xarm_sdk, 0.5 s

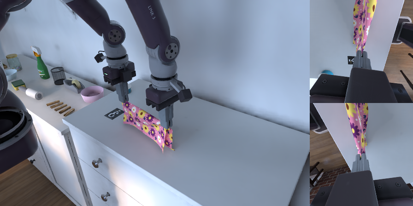R 429 -290 121, 2 0 -100, 99 -14 2, 2. L 457 -82 121, 1 -1 -100, -99 14 -1, 2. Camera 4 -630 519, 64 57 -52, 64 -77 -5
right.set_servo_cartesian([428.8, -289.6, 121.0, 179.0, -0.3, 82.0])
right.set_gripper_position(15)
left.set_servo_cartesian([456.8, -81.7, 121.2, -179.4, -0.4, -97.8])
left.set_gripper_position(18)

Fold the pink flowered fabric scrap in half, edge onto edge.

right.set_servo_cartesian([342.4, -288.4, 145.0, 179.7, -0.1, 87.0])
right.set_gripper_position(0)
left.set_servo_cartesian([351.0, -78.2, 144.9, -179.9, -0.3, -92.4])
left.set_gripper_position(44)
